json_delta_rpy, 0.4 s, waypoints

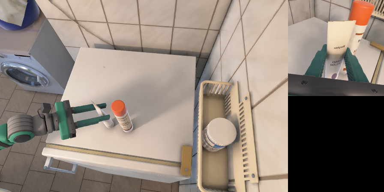R 498 -147 1389, 46 -81 -37, -87 -50 0, 40. Camera 268 -372 2056, 42 11 -90, 15 -99 -6

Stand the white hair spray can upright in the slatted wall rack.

{"arm": {"position": {"x": 1.0, "y": -0.7, "z": 16.9}, "rotation": {"roll": 0.1, "pitch": -0.1, "yaw": 0.0}, "grip": 0.00}}
